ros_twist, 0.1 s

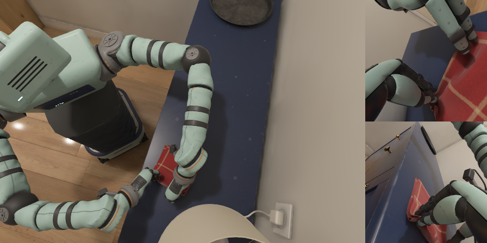R 570 143 822, 10 35 -93, -44 85 27, 0, tips 8 33 106, 18 39 105, 1 43 108. L 658 184 820, 24 7 -97, -40 92 -3, 0, tips 13 -33 105, 19 -42 106, 4 -37 104. Camera 645 183 1525, -27 20 -94, 50 87 4

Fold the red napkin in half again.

right_twist: {linear: {x: 0.003, y: -0.016, z: 0.007}, angular: {x: 0.63, y: 0.26, z: 0.19}}
right_gripper: {position: 0.000}
right_thumb: {thumb_x: 0.000, thumb_y: 0.019, thumb_z: -0.015}
right_index: {index_x: 0.000, index_y: 0.000, index_z: 0.000}
right_middle: {middle_x: 0.000, middle_y: 0.000, middle_z: 0.000}
left_twist: {linear: {x: 0.007, y: -0.013, z: 0.001}, angular: {x: -0.02, y: -0.05, z: -0.04}}
left_gripper: {position: 0.000}
left_thumb: {thumb_x: 0.000, thumb_y: 0.000, thumb_z: 0.000}
left_index: {index_x: 0.000, index_y: 0.000, index_z: 0.000}
left_middle: {middle_x: 0.000, middle_y: 0.000, middle_z: 0.000}
